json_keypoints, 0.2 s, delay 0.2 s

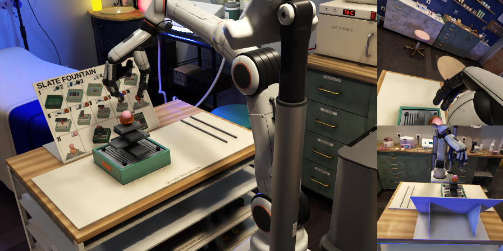R 580 72 279, -5 3 -100, 50 87 0, 38, tips 21 37 177, 34 96 178, 9 97 178, -14 58 93, -30 56 84. Base. Camera -448 727 740, 68 -59 -43, -67 -74 -5
{"arm": {"points": [586.0, 68.7, 398.7, 565.1, 47.1, 278.9, 594.4, 97.7, 279.0], "thumb": [21.2, 36.9, 176.6], "index": [34.2, 96.4, 178.3], "middle": [8.7, 96.8, 178.2], "ring": [-14.0, 57.6, 93.3], "little": [-30.1, 55.7, 84.3]}, "base": [0.0, 0.0, 0.000]}

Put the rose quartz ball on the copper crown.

{"done": true}
